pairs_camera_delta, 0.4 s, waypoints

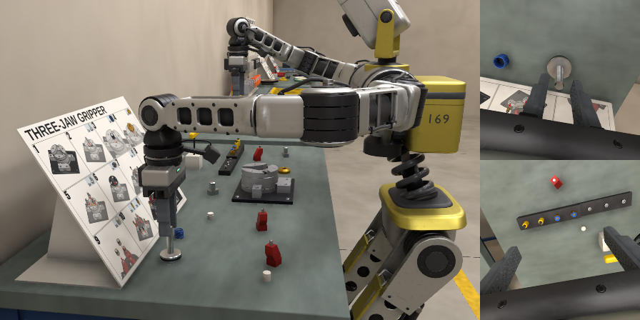R -5 -220 1480, 0 97 26, -13 26 -96, 110. L -133 120 825, 1 97 26, -13 26 -96, 29. Base. Camera 1257, 0 -97 -26

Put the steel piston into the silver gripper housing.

R: position x=+0 y=+0 z=+0 | L: position x=+0 y=+12 z=+3 rotation rx=+0.2 ry=-0.1 rz=+0.3 grip=+3 | base forward=+0 left=+0 turn_left=+0.0
